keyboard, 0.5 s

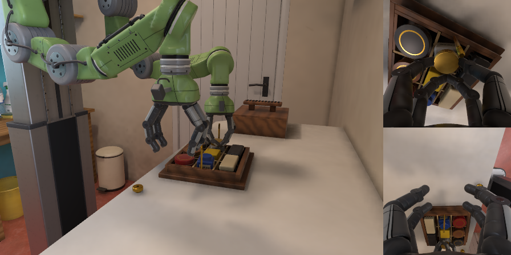R -32 184 538, 0 100 0, -95 0 31, 61, tips 19 -38 146, 18 38 147, -18 37 147, -18 -38 146. L 87 270 820, 0 99 -10, 100 1 8, 34, tips 19 23 145, 18 -26 146, -18 -4 146, -18 4 146. Base. Camera 333, 0 26 97, 100 0 0

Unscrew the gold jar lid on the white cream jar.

R> x1 L> d2 f1 w1 q7 x15
